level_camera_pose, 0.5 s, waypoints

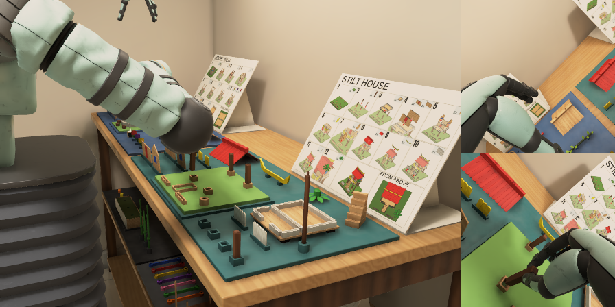R -89 286 1007, 0 100 0, 91 0 41, 0, tips 14 31 103, 17 48 104, 5 37 53. L -271 -22 1325, 0 100 0, -91 -1 -41, 81, tips 13 10 103, 18 -89 104, 3 -90 105. Base. Camera 388, 0 28 96, 100 0 0
R478571502500600500591500541000t500500500i500500500m500500500 L432494581500600500409499459081t500500500i500500500m500500500 B500500500

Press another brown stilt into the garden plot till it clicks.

R478574502500600500591500542000t503514495i499486494
